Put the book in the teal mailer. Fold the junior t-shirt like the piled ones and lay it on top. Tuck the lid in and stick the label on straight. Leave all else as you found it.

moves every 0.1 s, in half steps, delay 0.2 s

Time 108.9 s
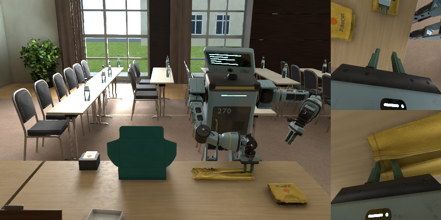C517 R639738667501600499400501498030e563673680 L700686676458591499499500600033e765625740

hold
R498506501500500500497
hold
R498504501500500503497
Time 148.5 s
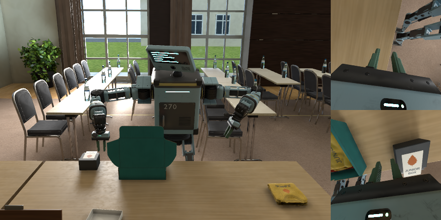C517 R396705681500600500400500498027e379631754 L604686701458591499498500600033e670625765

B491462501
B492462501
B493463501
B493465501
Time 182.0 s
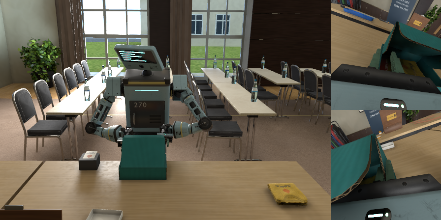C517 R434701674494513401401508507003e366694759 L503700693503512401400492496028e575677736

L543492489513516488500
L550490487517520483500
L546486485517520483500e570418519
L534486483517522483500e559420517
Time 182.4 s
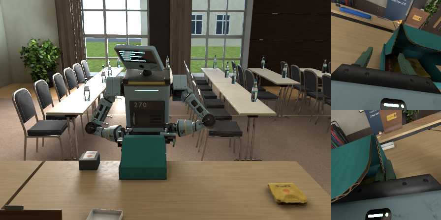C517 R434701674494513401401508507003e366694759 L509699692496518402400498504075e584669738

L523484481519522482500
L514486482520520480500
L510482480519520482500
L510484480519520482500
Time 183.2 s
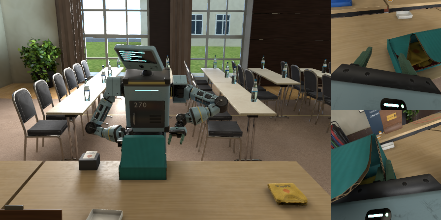C517 R434701674494513401401508507003e366695759 L519692684476548416409520537075e603640745

L506482484520522483500
L501482487522522482500
L494480492519520482500e489446478
L489478495519522482500e487446475
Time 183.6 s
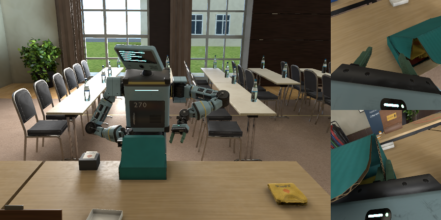C517 R434701674494513401401508507003e366695759 L521688680471563428419525554075e605629746

L486476498520522483500
L483478500520522483500
L481474501520522483500
L481474501520522483500
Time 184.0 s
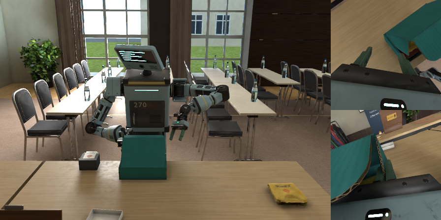C517 R434701674494513401401508507003e366695759 L519683679470577443433525570075e602618741

L483474500519522482500
L483474500519522482500
L481474501520522483500
L480476502520522483500
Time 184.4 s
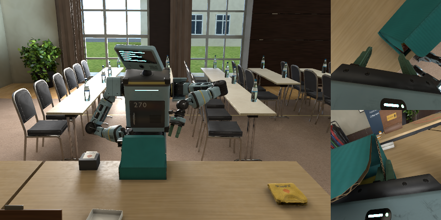C517 R434701674494513401401508507003e366695759 L515677679473587460449522583075e596608734

L472480503518522484500
L463484507518522484500e444470459
L453492509520520483500
R498502501500502500500 L444496511519522482500
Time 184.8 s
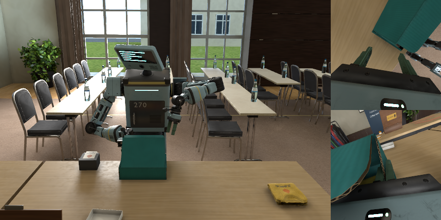C517 R434701674494513401401508507003e366695759 L510672680479595478467514593075e588601727

L439502514517522483500
L434504515518520484500
L429510514517520486500e409498455
L425514512515518487500e405502460
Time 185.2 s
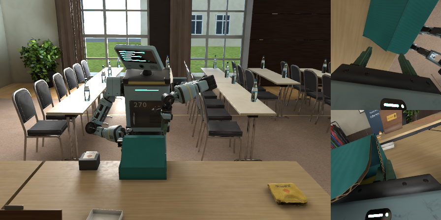C517 R434701674494513401401508507003e366694759 L498671682489599494484504599075e572597716

L426518506510514490500e412510467
L429522504507508495500e420516474
L444522504503504498500
L461518501
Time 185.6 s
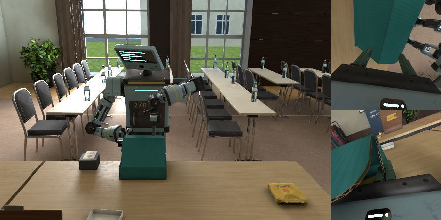C517 R434701674494513401401508507003e366695759 L482673685499600507497493600075e551598707

L480512500500500500500
hold
hold
hold
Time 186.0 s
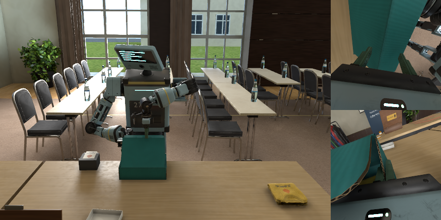C517 R434701674494513401401508507003e366694759 L472677685501600509499491600075e542601704

L501506502
L501514502503500500500
L501522502506500501500
L501528504506500501500
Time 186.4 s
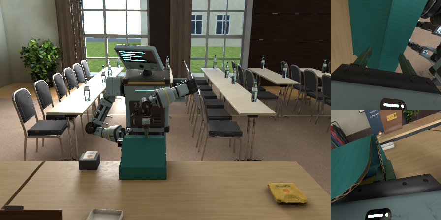C517 R434701674494513401401508507003e366694759 L472678685501600508499492600075e542601704

L501526504
L501518502503500500500
hold
hold
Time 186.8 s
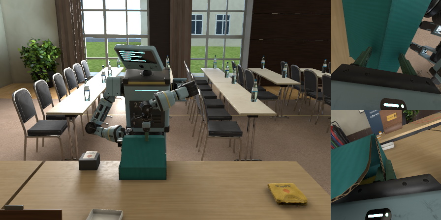C517 R434701674494513401401508507003e366694759 L473683686500599512499488599075e542605703

hold
R498502504501502502525
R497502507
R499500508
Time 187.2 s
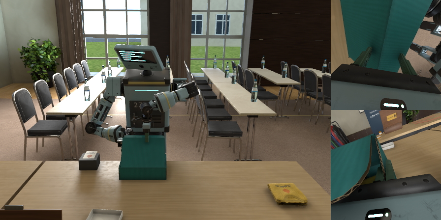C517 R434701675494513401401508507003e366694759 L473684686500599513499487599075e542606703

R500498507
R499500506
R500500503
hold
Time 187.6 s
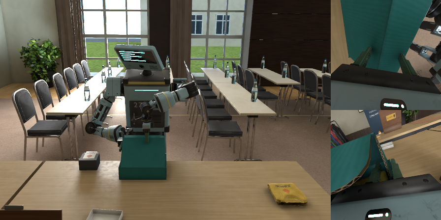C517 R434701676493513401401507508028e366695760 L473684686500599513499487599075e542606703

hold
R499498513
R500498527499500498500e491498511
R497498544499498498500e482496520
R495498555500494500500e475494530
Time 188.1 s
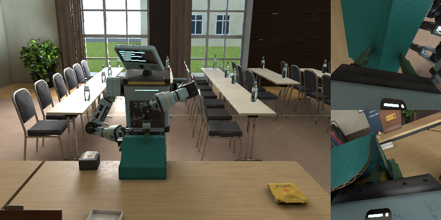C517 R434701677493513401401507508028e366695761 L473684686500599513499487599075e542606703

R490498559500492500500e467488533
R484500556500492500500e460480534
R469500547500494500500e453472531
R457500536500496500500e445464527
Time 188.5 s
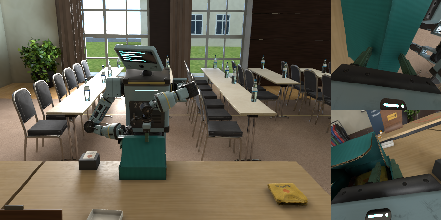C517 R432701689497513401400508504028e360693767 L473684686500599513499487599075e542606703

R446500524e444458521
R444500515
R454500511
R467500509
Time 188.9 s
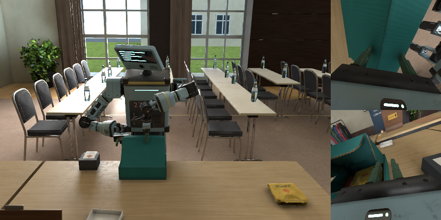C517 R423701697500513401400508501028e349685773 L473684686500599513499487599075e542606703

R482500503
hold
hold
R500500500
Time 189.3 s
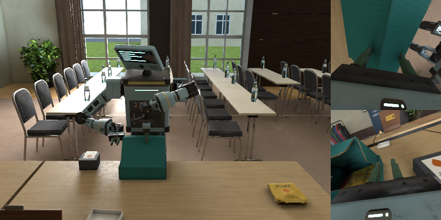C517 R416701699500513401400508501028e343679775 L473684686500599513499487599075e542606703

L500502500
L500508500496498501500
L498514501491498501500
L498518501487500499500e497488502
L500520503484500499500
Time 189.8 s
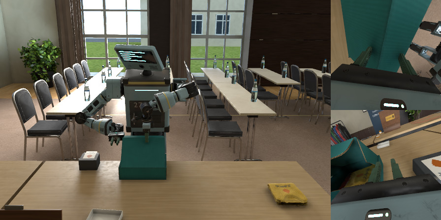C517 R416700699500513401400508501028e343679775 L473685686500599512498488599075e542606703

L500520503483500500500
L500522503480500500500
L501522502480500500500
L500522500483500500500
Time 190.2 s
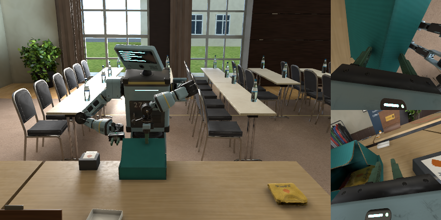C517 R416701699500513401400508501028e343679775 L473688687500600500498500600075e541604703

L500520500486500500500
L500514500490500500500
L500508497494500499500
L500504497
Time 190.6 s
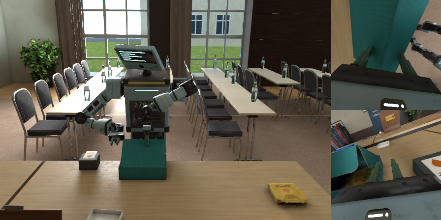C517 R416701699500513401400508501028e343679775 L472693687500599487498513599075e540603703

hold
hold
L500504500494500499496
L500506500490502500500
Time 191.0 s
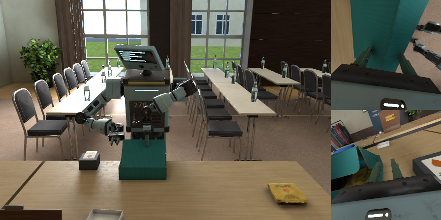C517 R416701699500513401400508501028e343679775 L472694687500599485498515599075e539603703

L501510502486502500496e487488502
L501514502483502500500
L501514502482500498496
L503514500480500500500
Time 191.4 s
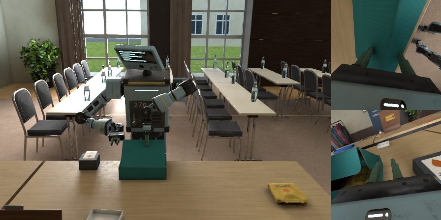C517 R416701699500513401400508501028e343679775 L472695687500598478499522598070e538601703

L501514502480500500496
L502514499482500498500
L502514499482500498496
L502514499480500500500
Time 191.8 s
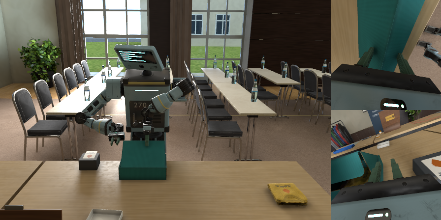C517 R416700699500513401400508501028e343679775 L472698687500593464499536593065e534601703

L502514499480500500496
L500514497480500500500
L499512498484500499500
L499508498490500500500
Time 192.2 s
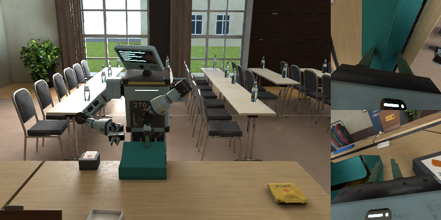C517 R416700699500513401400508501028e343679775 L473700688501587451499549587060e530603703

hold
L500502497497500500500
hold
hold
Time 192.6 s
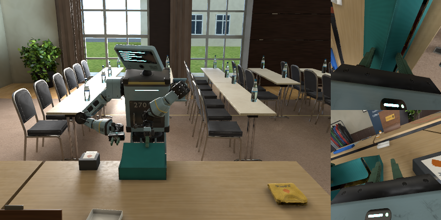C517 R416700699500513401400508501028e343679775 L473702688501583444499556583059e527605702

hold
L500504497497500500496
L500506497496500501500
L500510500493500500500
L500510500490500500496e483508500
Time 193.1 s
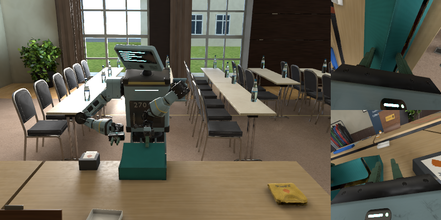C517 R416700699500513401400508501028e343679775 L473702688501582443499557582057e527606702

L500510500490500500500
L500510500493500500496
L500510500494500499500
L500506497494500499500
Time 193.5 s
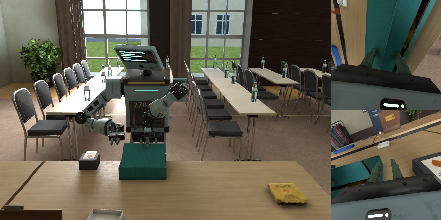C517 R416700699500513401400508501028e343679775 L473704688501578438499562578054e524608702

hold
hold
hold
L500502497498500501500
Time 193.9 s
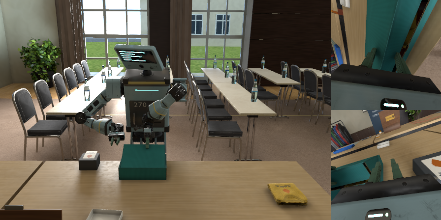C517 R416700699500513401400508501028e343679775 L473705688501576435499565576052e522609702

L500504500497500500500
L500508500494500499500
L500510500493500500500e498520497
L500510500493500500500e504528495
L498510501493500500500e504528495
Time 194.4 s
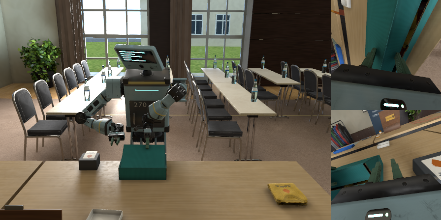C517 R416700699500513401400508501028e343679775 L473706688501575433499567574052e521611702

L498510501493500500500e500526497
L500508500
L500506500497500500500
L500506500497500500500
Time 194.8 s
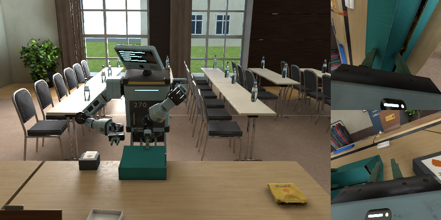C517 R416701699500513401400508501028e343679775 L473708689501571430499570571052e521617701

hold
hold
hold
L499500498506500501500
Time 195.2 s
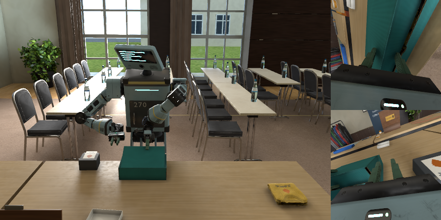C517 R416701699500513401400508501028e343679775 L473709689501570428499572570052e521618701

L500498500513500501500
L501498502520500500500
L500498503527500500500
L500500503529500499500
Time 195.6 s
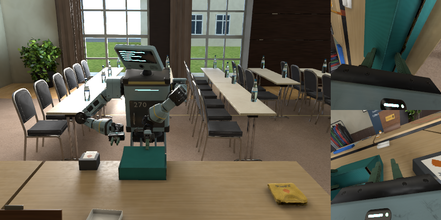C517 R416700699500513401400508501028e343679775 L473708689501574433499567574053e523617701

L500500503527500500500
L501504504528500502500
L501508504527500500500
L501506504517500500500
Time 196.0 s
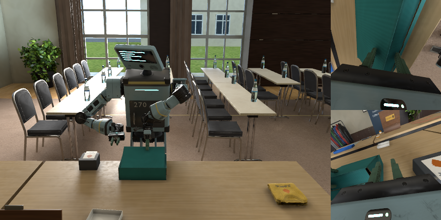C517 R416700699500513401400508501028e343679775 L473708690501586450499550586051e529613701

hold
hold
L500500500
hold
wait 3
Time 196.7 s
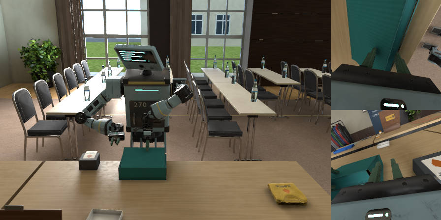C517 R416701699500513401400508501028e343679775 L473709690500591459499541591051e532612701

L501502504503500500525
L500506507506500501500
L499510513509500499500
L499512516512500499500
L499514516510500500500
L500520517510500500500
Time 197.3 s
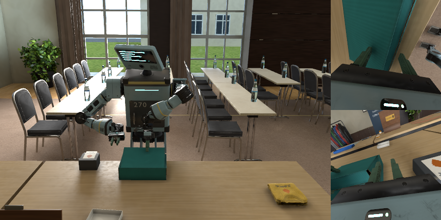C517 R416701699500513401400508501028e343679775 L473710692500593462499538593076e533613701

L501522512
L500518507
L500510503
hold
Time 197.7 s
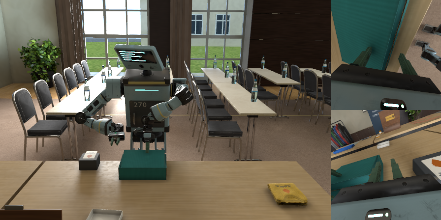C517 R416701699500513401400508501028e343679775 L472713695500595468499532595076e533616700

hold
L500502500
L500504500
L501508502503500500500
L501508502
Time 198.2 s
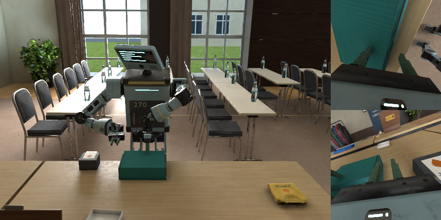C517 R416701699500513401400508501028e343679775 L472715695500595468499532595076e532617700

L500508500
L500508500
L501508502
L501508502
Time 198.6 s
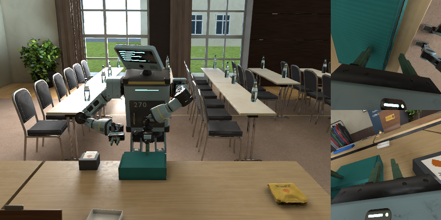C517 R416701699500513401400508501028e343679775 L472716695500595469498531595076e533618700

L501508502
L500508500
L500508500
L500508500
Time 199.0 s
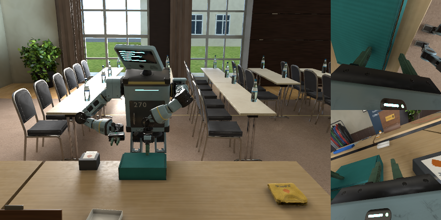C517 R416701699500513401400508501028e343679775 L473718695500595469499531595076e532619700

L500508500
L500508500
L500510500
L500512500
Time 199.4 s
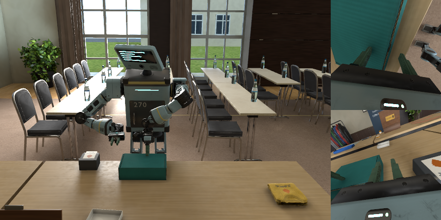C517 R416700699500513401400508501028e343679775 L473719695500595469498531595076e532620700

L500500500
hold
hold
hold
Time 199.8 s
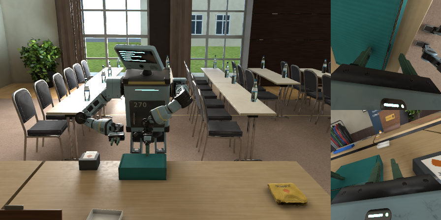C517 R416701699500513401400508501028e343679775 L473719695500595468498532595076e532620700

hold
hold
R495502503500500507500 L500486497502500499496
R489502508498498514500 L500470493503498500500
R482504513498498521500 L498456484501492502496
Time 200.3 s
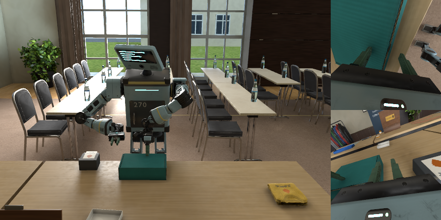C517 R416700699500513401400508501028e343679775 L473719695500595469498531595076e532620700

R477506516498498528500 L499450478502482503496
R476506517498498531500 L498458477505474504496
R476506517499498530500 L498470477505472504496
R474506516498498528500 L499480478505470504496
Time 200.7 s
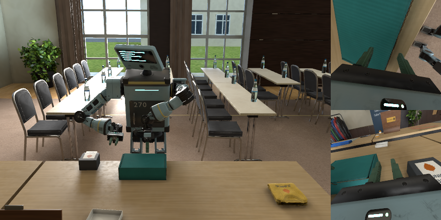C517 R412701701499511401400492500028e340676777 L472710693501596471491529595068e535615701

R476506515497496530500 L499484478505470504496e500494500
R477506516498496531500 L498486480505470504496e498494501
R476506517498498531500 L498484480505470504496
R476506517497498530500 L498484480503468505496
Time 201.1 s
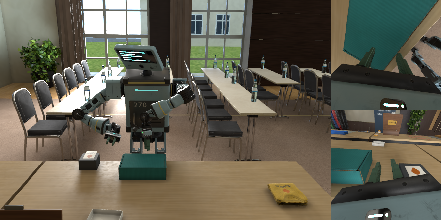C517 R407703705499510400405469498028e336671778 L472705688504597475469525592060e536613701

R476506517498498531500 L498488480505470504496
R476506517498498531500 L498486480505470504496
R476506517497498530500 L496486481503470505496
R474508516497498530500 L498488480503470505496
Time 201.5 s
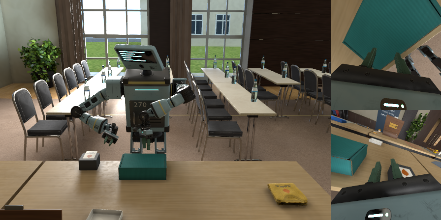C517 R401704709499507400415448497028e333667780 L472701683506598480448520583052e536613701

R475508513498498531500 L496490478505470504496
R474510511498498531500 L496492478505470504496e494500499
R471514511499498530500 L496494478505470504496e493500500
R471516511499498530500 L495494476505470504496
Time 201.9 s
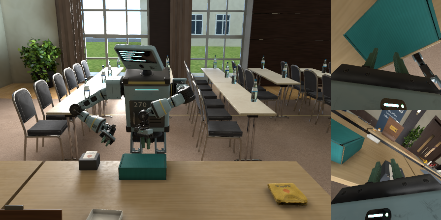C517 R396705712499505400430429497028e331663781 L471698679507599485429515569044e536614701

R470518509497498530500 L495496476503470505496
R469520508497496530500e494488495 L497498475503470505496
R469520508498496531500 L497498475505468504496
R467520506498498531500 L495498476505468504496
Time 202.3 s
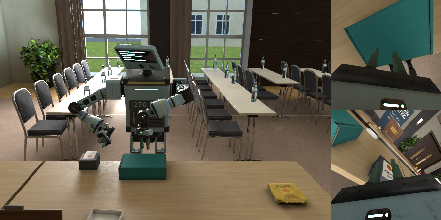C517 R389709715500503400448415497028e329659782 L470697674506599490415510551036e535615701

R469520508498498531500 L495496476503470505496
R469518508498498528500 L495496476503470505496
R469520508498498528500 L495498476505470504496e488504501
R470520507498498531500 L495498476505470504500
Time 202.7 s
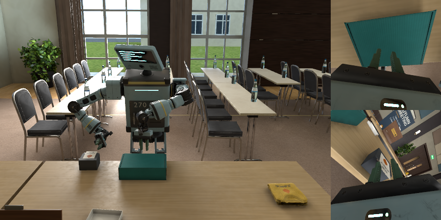C517 R382713716502501400470405498028e328657781 L469696668504600495404505529028e534617700

R470518507497498530500 L495498476503472505500
R475516506497498524500 L496500481503476505500
R483512504500498517500 L498498487502484503500
R491506501 L498498494501492502500
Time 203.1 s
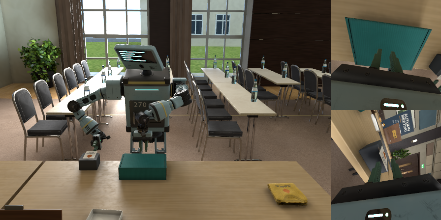C517 R375718718503500400492400500028e328656782 L469696663501600500400501507024e531619700

L499500498
hold
hold
R501500494498502501496
